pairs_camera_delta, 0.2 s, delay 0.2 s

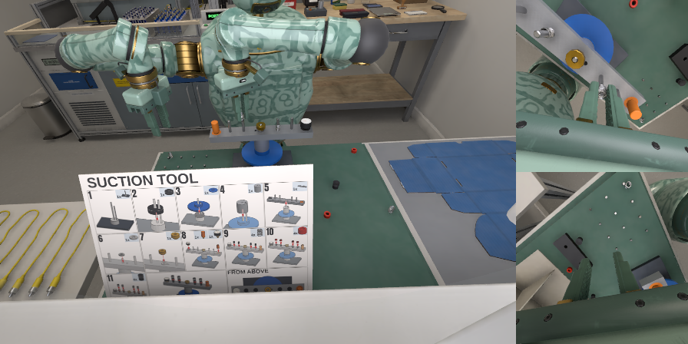R -260 -120 667, 4 72 69, 34 -66 67, 32. L -45 -159 694, 4 72 70, -85 39 -35, 12. Base. Camera 577, -5 -72 -70

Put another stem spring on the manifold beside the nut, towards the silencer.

R: position x=+0 y=+0 z=+0 | L: position x=+1 y=+5 z=+5 grip=-12 | base forward=+0 left=+0 turn_left=+0.0
